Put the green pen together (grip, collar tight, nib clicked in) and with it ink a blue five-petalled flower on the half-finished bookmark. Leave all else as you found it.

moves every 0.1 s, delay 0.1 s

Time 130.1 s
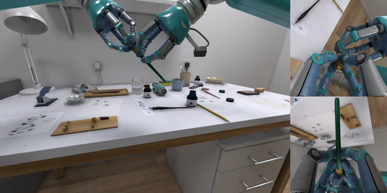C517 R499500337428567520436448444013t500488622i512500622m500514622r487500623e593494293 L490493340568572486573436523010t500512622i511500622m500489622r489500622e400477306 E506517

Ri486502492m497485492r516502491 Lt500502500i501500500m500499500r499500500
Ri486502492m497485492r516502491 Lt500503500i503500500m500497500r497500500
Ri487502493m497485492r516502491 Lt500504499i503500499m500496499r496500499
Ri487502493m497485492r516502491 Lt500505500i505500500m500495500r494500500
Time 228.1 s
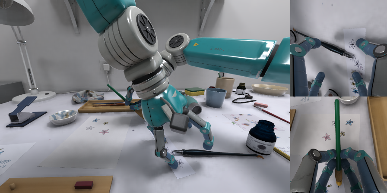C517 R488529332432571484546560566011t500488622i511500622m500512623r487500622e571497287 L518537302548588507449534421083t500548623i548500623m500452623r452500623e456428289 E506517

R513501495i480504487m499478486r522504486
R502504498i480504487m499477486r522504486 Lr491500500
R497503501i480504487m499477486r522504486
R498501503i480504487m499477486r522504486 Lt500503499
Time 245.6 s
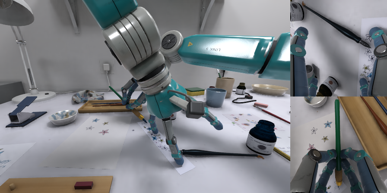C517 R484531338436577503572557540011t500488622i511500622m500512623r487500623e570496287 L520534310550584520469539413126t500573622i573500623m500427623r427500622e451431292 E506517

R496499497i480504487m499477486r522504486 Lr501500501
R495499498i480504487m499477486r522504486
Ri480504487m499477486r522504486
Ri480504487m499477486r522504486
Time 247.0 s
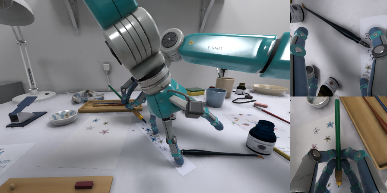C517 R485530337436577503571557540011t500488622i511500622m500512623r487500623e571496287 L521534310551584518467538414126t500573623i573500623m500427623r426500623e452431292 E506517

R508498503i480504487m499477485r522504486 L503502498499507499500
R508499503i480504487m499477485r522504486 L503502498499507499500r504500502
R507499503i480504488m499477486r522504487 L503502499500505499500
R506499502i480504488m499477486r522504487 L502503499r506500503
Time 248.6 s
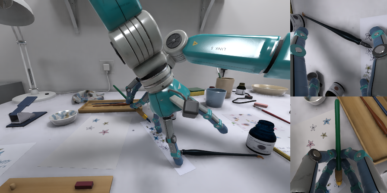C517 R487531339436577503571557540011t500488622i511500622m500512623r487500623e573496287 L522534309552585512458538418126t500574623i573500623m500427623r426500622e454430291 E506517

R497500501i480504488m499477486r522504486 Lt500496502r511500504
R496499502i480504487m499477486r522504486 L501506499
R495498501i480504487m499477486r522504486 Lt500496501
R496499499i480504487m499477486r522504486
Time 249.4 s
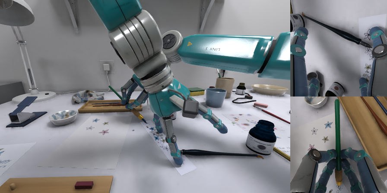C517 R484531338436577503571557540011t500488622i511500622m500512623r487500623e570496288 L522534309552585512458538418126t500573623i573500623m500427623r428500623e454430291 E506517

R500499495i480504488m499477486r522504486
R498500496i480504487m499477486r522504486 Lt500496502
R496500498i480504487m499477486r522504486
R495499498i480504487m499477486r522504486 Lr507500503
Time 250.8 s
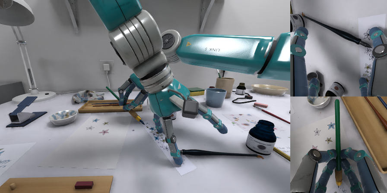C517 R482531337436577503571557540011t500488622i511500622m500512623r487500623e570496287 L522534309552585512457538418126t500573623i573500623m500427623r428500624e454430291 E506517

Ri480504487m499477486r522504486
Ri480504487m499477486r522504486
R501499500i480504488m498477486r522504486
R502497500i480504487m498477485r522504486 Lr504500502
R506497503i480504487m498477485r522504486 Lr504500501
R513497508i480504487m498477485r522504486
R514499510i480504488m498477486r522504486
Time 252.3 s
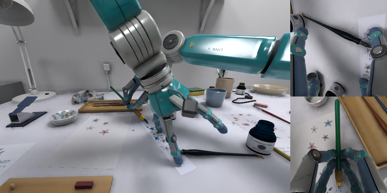C517 R485531338436577503571557540011t500488622i511500622m500512623r487500623e571496287 L522534309552585512457538418126t500572624i573500623m500427623r428500623e454430291 E506517

R496499500i480504487m498477486r522504486
R496499498i480504487m498477486r522504486
R497499497i480504487m498477485r522504486 Lr502500501
R498499496i480504487m498477485r522504486 Lt500498500
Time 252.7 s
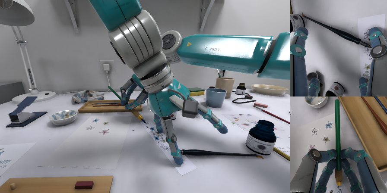C517 R483531338436577503572557540011t500488622i511500622m500512623r487500623e570496288 L522534309552585512457538418126t500572624i573500623m500427623r428500624e454430291 E506517

R500500495i480504488m498477486r522504486 Lr501500500
R501500496i480504488m498477486r522504486
R501499498i480504487m498477486r522504486 Lr501500500
Ri480504487m498477486r522504486 Lr501500500
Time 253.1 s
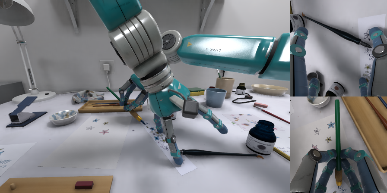C517 R483531336436577503572557540011t500488622i511500623m500512623r487500623e571496287 L522534309552585512457538418126t500572623i573500623m500427623r428500624e454430291 E506517

R500499500i480504487m498477486r522504486
Ri480504487m498477486r522504486
R500498500i480504487m498477486r522504486
R501497499i480504487m498477486r522504486 Lr501500500
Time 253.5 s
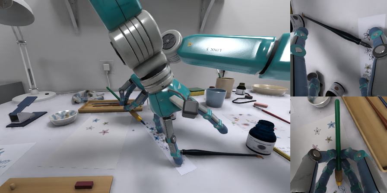C517 R483531336436577503571557540011t500488622i511500622m500512623r487500623e571496287 L522534309552585512457538418126t500572623i573500623m500427623r428500623e454430291 E506517

R505497499i480504487m498477485r522504486e504504499 Lr500500499
R510498500i480504487m498477485r522504486 Lt500498501r500500499
R510499500i480504487m498477485r522504486 Lr500500501
R504500500i480504488m498477486r522504486 Lr500500501
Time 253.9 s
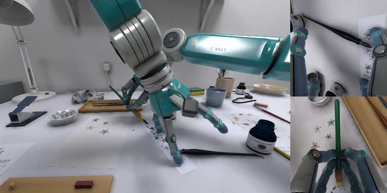C517 R486530336436577503572557540011t500488622i511500622m500512623r487500623e573497287 L522534309552585512457538418126t500573623i573500623m500427623r428500622e454430291 E506517

R500502502i480504488m498477486r522504486
R499501505i480504488m498477486r522504486
R499499505i480504487m498477486r522504486
R498499504i480504487m498477486r522504486
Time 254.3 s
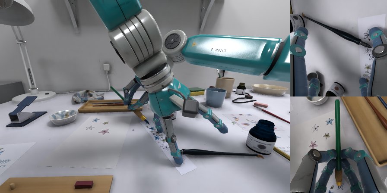C517 R486531337436577503571557540011t500488622i511500623m500512623r487500623e573497287 L522534309552585512457538418126t500572623i573500623m500427623r428500623e454430291 E506517

R497499503i480504487m498477486r522504486 Lr499500500
R496499502i480504487m498477485r522504486
R497499502i480504487m498477485r522504486 Lt500499501
R497499503i480504487m498477485r522504486
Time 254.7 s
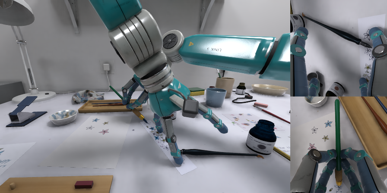C517 R485531339436577503571557540011t500488622i511500622m500512623r487500623e571496287 L522534309552585512457538418126t500572623i573500623m500427623r428500624e454430291 E506517

R497499504i480504487m498477486r522504486
R498499504i480504487m498477486r522504486
R500499504i480504487m498477486r522504486 Lt500499500
R503499504i480504487m498477486r522504486 Lr498500499
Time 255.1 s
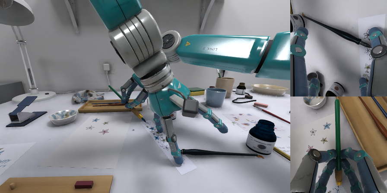C517 R484531340436577503571557540011t500488622i511500622m500512623r487500623e569496288 L522534309552585512457538418126t500572624i573500623m500427623r428500624e454430291 E506517

R504498503i480505487m498477485r522504486
R503497502i480505487m498477485r522504486
R504497495i480505488m498477486r522504486
R506498486i480505488m498477486r522504486 Lr498500499
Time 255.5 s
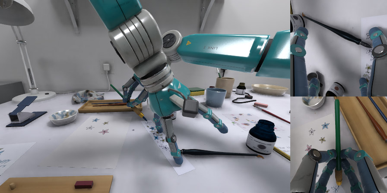C517 R485530341436577503571557540011t500488622i511500622m500512623r487500623e568495288 L522534309552585512457538418126t500572623i573500623m500427623r428500623e454430291 E506517

R506501485i480505488m498477486r522504486
R502502492i480505487m498477485r522504486
R498502499i480505487m498477485r522504486
R495500501i480505487m498477485r522504486 Lt500499500
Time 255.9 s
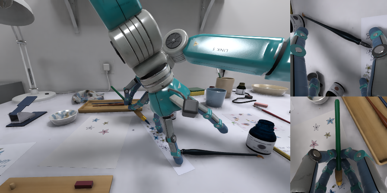C517 R486531336436577503572557540011t500488622i511500623m500512623r487500623e574497287 L522534309552585512457538418126t500572623i573500623m500427623r428500623e454430291 E506517

R495499502i480505487m498477486r522504486 Lr498500499
R496499502i480505487m498477486r522504486
R498499504i480505487m498477486r522504486
R499499504i480505487m498477486r522504486 Lt500499501
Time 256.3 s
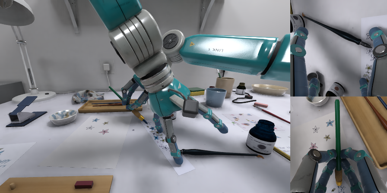C517 R485531337436577503571557540011t500488622i511500622m500512623r487500623e572497287 L522534309552585512457538418126t500572623i573500623m500427623r428500623e454430291 E506517

R500499504i480505487m498477486r522504486 Lt500498501
R502499505i480505487m498477486r522504486
R502499505i480505487m498477486r522504486 Lt500498501
R501499504i480505487m498477486r522504486
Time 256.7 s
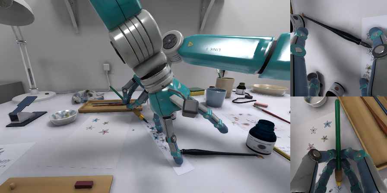C517 R485531339436577503572557540011t500488622i511500622m500512623r487500623e570496287 L522534309552585512457538418126t500572623i573500623m500427623r428500623e454430291 E506517

R499499504i480505487m498477486r522504486
R498499504i480505487m498477486r522504486 Lt500497501
R498499503i480505487m498477486r522504486 Lr497500500
Ri480505487m498477486r522504486
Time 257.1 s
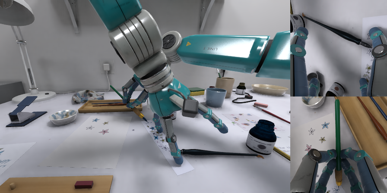C517 R484531341436577503571557540011t500488622i511500622m500512623r487500623e569495288 L522534309552585512457538418126t500572623i573500623m500427623r428500623e454430291 E506517

Ri480505487m498477486r522504486
Ri480505487m498477486r522504486 Lr498500499
Ri480505487m498477485r522505486
R500499501i480505487m498477486r522505486
R501499502i480505487m498477486r522505486
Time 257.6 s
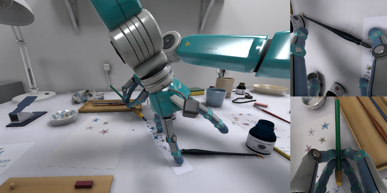C517 R484531341436577503571557540011t500488622i511500622m500512623r487500623e568495288 L522534309552585512457538418126t500572623i573500623m500427623r427500624e454430291 E506517

R502499502i480505487m498477486r522505486
R503499502i480505487m498477486r522505486
R503498502i480505487m498477486r522505486 Lt500497502r498500499
R502497501i480505487m498477485r522505486
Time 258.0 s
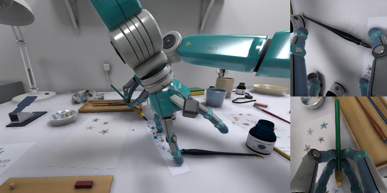C517 R485531342436577503572557540011t500488622i511500622m500512623r487500623e568495288 L522534309552585512457538418126t500572623i573500623m500427623r427500623e454430291 E506517

R502497497i480505487m498477485r522505486
R502498492i480505488m498477486r522505486 Lt500497501
R502500492i480505488m498477486r522505486
R500502497i480505488m498477486r522505486 Lt500498500r498500499
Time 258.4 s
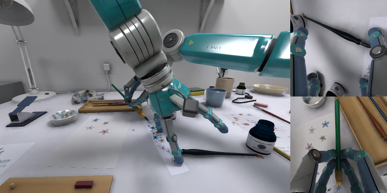C517 R486530340436577503571557540011t500488622i511500622m500512623r487500623e570495288 L522534309552585512457538418126t500571624i573500623m500427623r427500623e454430291 E506517

R499502501i480505487m498477486r522505486
R499500503i480505487m498477486r522505486 Lt500499500
R499499504i480505487m498477486r522505486 Lr498500499
R499499504i480505487m498477486r522505486
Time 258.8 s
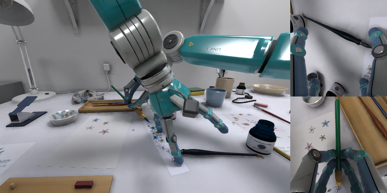C517 R486531341436577503572557540011t500488622i511500622m500512623r487500623e570496288 L522534309552585512457538418126t500572623i573500623m500427623r427500623e454430291 E506517

R499499504i480505487m498477485r522505486 Lt500499500
R498499503i480505487m498477486r522505486
R499498502i480505487m498477486r522505486
R501496500i480505487m498477486r522505486
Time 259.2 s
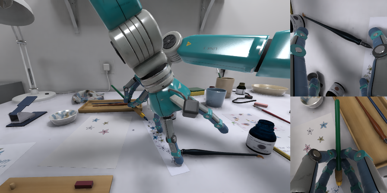C517 R485531342437577503571557540011t500488622i511500622m500512623r487500623e568495288 L522534309552585512457538418126t500572623i573500623m500427623r427500623e454430291 E506517

R502494500i480505487m498477485r522505486 Lt500499501
R501491500i480505487m498477485r522505486
R500491500i480505487m498477485r522505486 Lt500498501
Ri480505488m498477486r522505486
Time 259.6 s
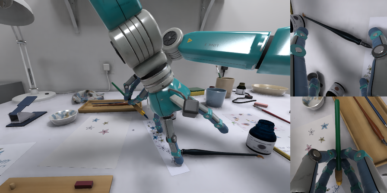C517 R486528342436577503571557540011t500488622i511500622m500512623r487500623e569494288 L522534309552585512457538418126t500572623i573500623m500427623r427500623e454430291 E506517

Ri480505488m498477486r522505486
Ri480505488m498477486r522505486
Ri480505487m498477485r522505486 Lt500498501
R501501498i480505487m498477485r522505486
R503504495i480505487m498477485r522505486 Lr499500500
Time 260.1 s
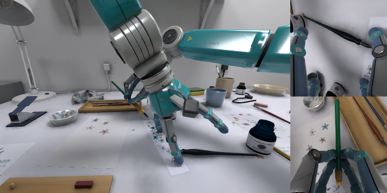C517 R486528342436577503571557540011t500488622i511500622m500512623r487500623e569493288 L522534309552585512457538418126t500572623i573500623m500427623r427500623e454430291 E506517

R504505494i480505487m498477485r522505486
R504505497i480505488m498477486r522505486
R502504500i480505488m498477486r522505486
R500502501i480505487m498477485r522505486
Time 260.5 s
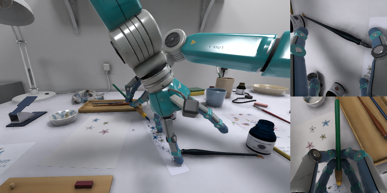C517 R487530340436577503572557540011t500488622i511500622m500512623r487500623e571495288 L522534309552585512457538418126t500572624i573500623m500427623r427500623e454430291 E506517

R499501501i480505487m498477485r522505486
R500500502i480505487m498477485r522505486
R500499504i480505487m498477486r522505486
R500499504i480505487m498477486r522505486
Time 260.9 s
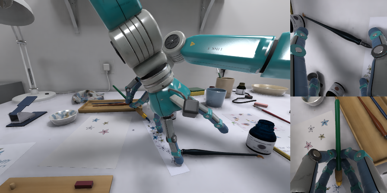C517 R487531341436577503571557540011t500488622i511500622m500512623r487500623e571495288 L522534309552585512457538418126t500572624i573500623m500427623r427500623e454430291 E506517

R499499504i480505487m498477486r522505486
R498499503t500513492i480505487m498477486r522505486
R497499501i480505487m498477485r522505486 Lt500499501
R496499499i480505487m498477485r522505486
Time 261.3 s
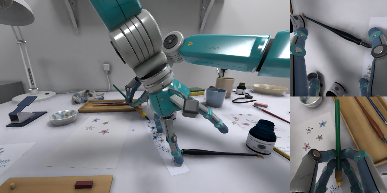C517 R486531343437577503572557540011t500488622i511500622m500512623r487500623e569495288 L522534309552585512457538418126t500572624i573500623m500427623r427500623e454430291 E506517

R497498499i480505488m498477486r522505486 Lt500499500
R500497499i480505488m498477486r522505486
R501494499i480505488m498477486r522505486 Lt500500499
R501491499i480505488m498477486r522505486
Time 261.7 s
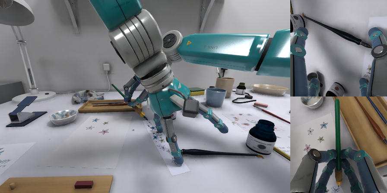C517 R486530342437577503572557540011t500488622i511500623m500512623r487500623e568494288 L522534309552585512457538418126t500572623i573500623m500427623r427500623e454430291 E506517

R500491500i480505487m498477485r522505486
Ri480505487m498477485r522505486
Ri480505487m498477485r522505486
Ri480505488m498477486r522505486 Lt500499501
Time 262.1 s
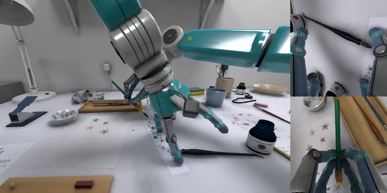C517 R486528342436577503571557540011t500488622i511500622m500512623r487500623e569493288 L522534309552585513457538418126t500572623i573500623m500427623r427500623e454430291 E506517

Ri480505488m498477486r522505486
Ri480505488m498477486r522505486 L500499500t500498501
Ri480505488m498477486r522505486 L500486500t500498501
R500495500i480505488m498477486r522505486 L493471498t500499501
R500487500i480505488m498477486r522505486 L481460494t500502500r501500500
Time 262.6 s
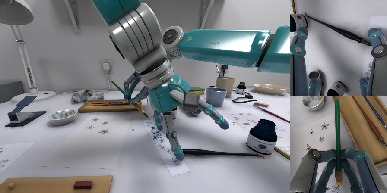C517 R486528342436577503571558540011t500488622i511500623m500512623r487500623e569493288 L522530309553584512458538418126t500570624i573500623m500427623r427500623e453428290 E506517

R500483501i480505487m498477486r522505486 L466463491t500493499i492500500m500508500r509500500
R500483501i480505487m498477486r522505486 L452475488t500490499i488500500m500512500r513500500
R501484500501500501500i480505488m498477486r522505486 L445484486500498500500r511500500
R503484497t500513493i480505488m498477486r522505486 L443486485500494500500t500492499i490500499m500510499r511500499
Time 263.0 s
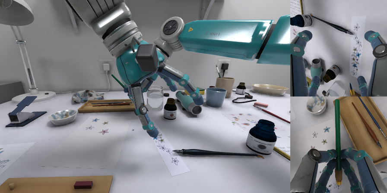C517 R486522343436577503571557540011t500488622i511500622m500512623r487500623e569490289 L505518305554584512458539418113t500563624i563500624m500436624r437500624e439416284 E506517

R505486495503501503500i480505488m498477486r522505486 L443486485501491499500t500494500i490500500m500510500r511500500
R505490494505502506500i480505487m498477485r522505486 L442487487502488498500t500494500i489500500m500511500r511500500
R505494494505503506500i480505488m498477486r522505486 L447488493501487498500t500494500i489500500m500512500r512500500
R504495495504502506500i480505488m498477486r522505486 L455490501501488499500t500493500i489500500m500511500r511500500
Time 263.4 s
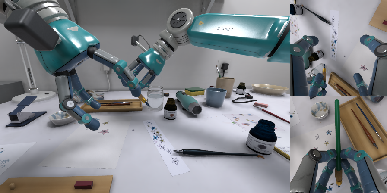C517 R488517341432573508569559542011t500488622i511500622m500512623r487500623e575490288 L480513300553582522472541413094t500555623i552500624m500448623r449500623e412412279 E506517

R503496496504502505500i480505488m498477486r522505486 L461491507501489499500t500493500i496500500m500504500r505500500e452508480
R503497496505502505500i480505487m498477485r522505486e512513494 L460491514502488498500t500492500i495500500m500505500r504500500e439524480
R502496495505502506500i480505487m498477485r522505486 L455492522502487497500t500492500i496500500e434535475
R504496494505503507500i480505487m498477485r522505486 L455492527502488497500t500499500i492500499m500508499r508500499e443538472
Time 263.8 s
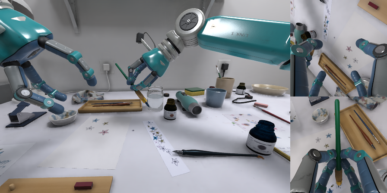C517 R489516340427566515565562544011t500488622i511500622m500512623r487500623e581495286 L462509305551580533489543411077t500546623i545500623m500456623r457500623e388417269 E506517

R505495495506503508500i480505488m498477486r522505486 L459492528502489497500t500487498i475500494m500525494r524500494e455536474
R504495495507503507500i480505488m498477486r522505486 L465493525501491497500t500495499i494500499m500506499r506500499e466532478
R505495494507503507500i480505488m498477486r522505486 L471494521501493498500t500499500i505500501m500495501r494500501e475528483
R505495494505502506500i480505488m498477486r522505486 L477495516501495499500e483522488
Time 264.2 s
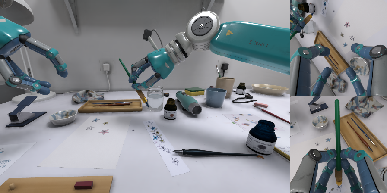C517 R491513338421557525561564547011t500488622i511500623m500512623r487500623e587501283 L445507317549577542506545411054t500538622i530500621m500470621r470500621e368432258 E506517

R505495494504502505500i480505488m498477486r522505486 L482495512i509500501m500491501e488516491
R503495495504502504500i480505487m498477485r522505486 L488496508501499500500t500501500e494509495
Ri480505487m498477485r522505486 Lm500498500e498504498
Ri480505488m498477486r522505486
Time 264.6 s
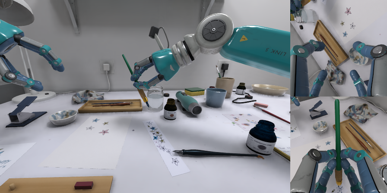C517 R493512336419549531558565549011t500488622i511500622m500512623r487500623e592505279 L438505322548576544509546412069t500542623i541500623m500459623r459500623e362439254 E506517

Ri480505488m498477486r522505486
Ri480505488m498477486r522505486
Ri480505488m498477486r522505486 L500499499
Ri480505488m498477486r522505486
Ri480505488m498477486r522505486
R499498498i480505487m498477485r522505486
Ri480505487m498477485r522505486
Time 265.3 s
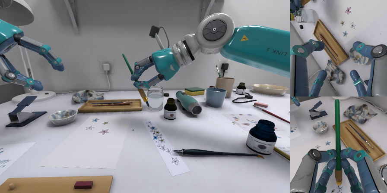C517 R493512336419549531558565549011t500488622i511500623m500512623r487500623e592505279 L438505322548576544509546412070t500542623i542500623m500458623r459500623e362439253 E506517

Ri480505488m498477486r522505486
Ri480505488m498477486r522505486
R500500500i480505488m498477486r522505486
R501504500i480505488m498477486r522505486
R501510500i480505488m498477486r522505486
R501516500500500501500i480505487m498477485r522505486
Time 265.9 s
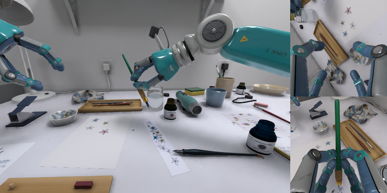C517 R492512336419549531558565549011t500488622i511500623m500512623r487500623e592505279 L438505322548576544509546412070t500542623i542500623m500458623r459500623e362439253 E506517

R500519500i480505487m498477485r522505486
R500519499i480505487m498477485r522505486
R500516499i480505488m498477486r522505486
R501512499i480505488m498477486r522505486
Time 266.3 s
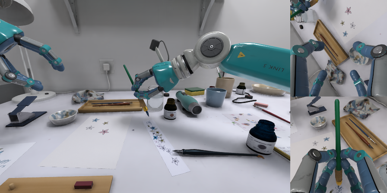C517 R493520336418549531557566549011t500488622i511500622m500512623r487500623e592510277 L438505322548576544509546412070t500542623i542500623m500458623r459500623e362439253 E506517

R501508499i480505488m498477486r522505486
R500504499i480505488m498477486r522505486
R499502499i480505487m498477485r522505486
Ri480505487m498477486r522505486
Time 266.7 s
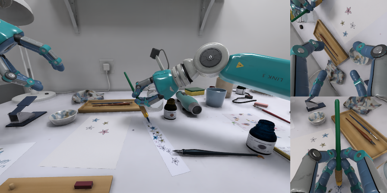C517 R493525336418549531557566549011t500488622i511500623m500512623r487500623e592512276 L438505322548576544509546412070t500542623i542500623m500458623r459500623e362439253 E506517

R499500500i480505487m498477485r522505486
R499500500i480505487m498477485r522505486
R499500500i480505487m498477485r522505486
Ri480505487m498477486r522505486
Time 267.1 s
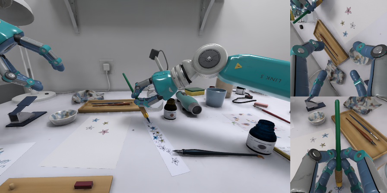C517 R492525336418549531557566549011t500488623i511500623m500512623r487500623e591512276 L438505322548576544509546412070t500542623i542500623m500458623r459500623e362439253 E506517

Ri480505487m498477486r522505486
Ri480505487m498477486r522505486
Ri480505487m498477486r522505486
Ri480505487m498477486r522505486
Ri480505487m498477486r522505486
Ri480505487m498477486r522505486
R499498500i480505487m498477486r522505486
R497498500i480505487m498477486r522505486
